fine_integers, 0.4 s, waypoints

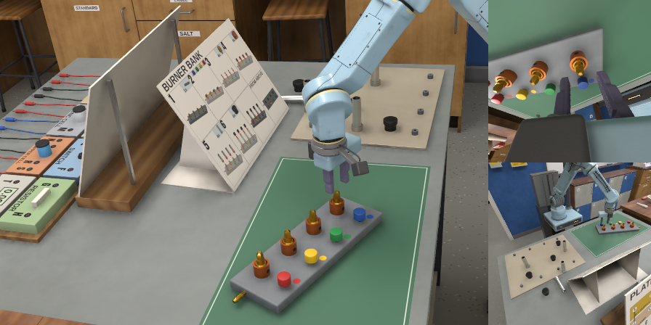R 510 209 97, 0 0 -100, -47 -89 0, 38. Base. Camera 261 1320 860, 31 -80 -52, -95 -30 -11
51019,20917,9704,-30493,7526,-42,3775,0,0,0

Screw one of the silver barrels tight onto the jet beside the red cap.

51006,17128,13987,-31020,4838,-76,3609,-1,33,0
